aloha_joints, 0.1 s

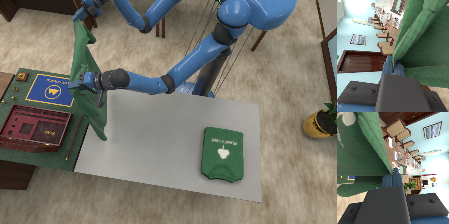R joints -7 45 113 3 -91 -82, 715 -122 669, 90 17 -40, 41 -9 91, 6. L joints 12 52 91 32 -79 -106, 795 245 669, 87 -35 -34, -34 7 -94, 7. Torso joints 803. Base. Camera 594 755 1396, -17 -35 -92, -94 35 4
[0.204, 0.915, 1.580, 0.559, -1.372, -1.854, 0.07, -0.127, 0.788, 1.969, 0.054, -1.595, -1.431, 0.06, 0.803, 0.000, 0.000, 0.000]

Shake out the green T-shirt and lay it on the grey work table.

[0.219, 0.938, 1.487, 0.591, -1.301, -1.924, 0.06, -0.170, 0.783, 1.946, -0.016, -1.558, -1.397, 0.00, 0.803, 0.000, 0.000, -0.001]
